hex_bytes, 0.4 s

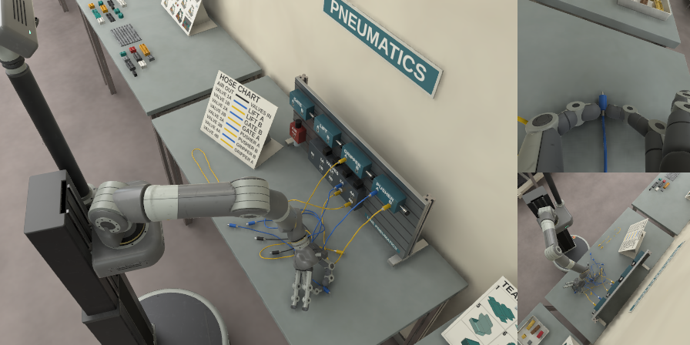R 194 1505 730, 43 69 -59, -72 -13 -68, 7, tips 0 -18 158, 30 121 161, 0 13 161, -30 122 159. Base. Camera 1515, -2 76 64, 100 2 0

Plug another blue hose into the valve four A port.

8118057ED800800800FFF8007FD7E98007DA8238007B47DB8007DE815800800800
